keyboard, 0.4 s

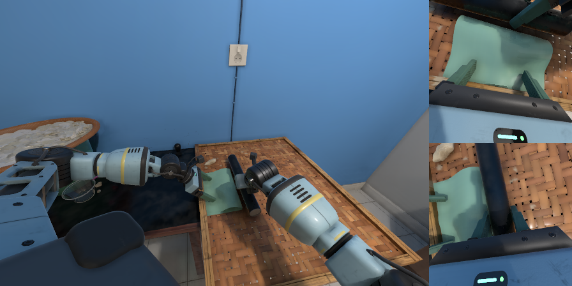R 125 490 415, -9 85 53, 99 0 16, 44. L -17 504 407, 68 72 11, 16 0 -99, 100. Camera 539, 0 55 83, 100 0 0

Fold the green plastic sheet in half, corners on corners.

R> d48 f1 w8 x10
